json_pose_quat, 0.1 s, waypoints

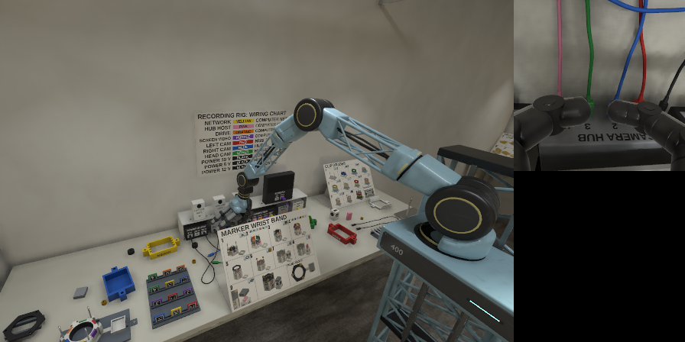R 377 -761 864, 16 -12 -98, 98 12 14, 14, tips 0 -20 158, 30 124 157, 0 18 160, -30 125 157. Base. Camera 783 259 1636, -42 -82 -39, -90 43 5
{"arm": {"position": [0.377, -0.761, 0.864], "rotation": [0.101, 0.663, 0.742, 0.006], "gripper": 0.014, "thumb": [0.000, -0.020, 0.158], "index": [0.030, 0.124, 0.157], "middle": [0.000, 0.018, 0.160], "ring": [-0.030, 0.125, 0.157]}, "base": [0.000, 0.000, 0.000]}

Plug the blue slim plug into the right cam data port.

{"arm": {"position": [0.411, -0.735, 0.902], "rotation": [0.098, 0.496, 0.862, 0.025], "index": [0.030, 0.125, 0.157]}, "base": [0.000, 0.000, 0.001]}
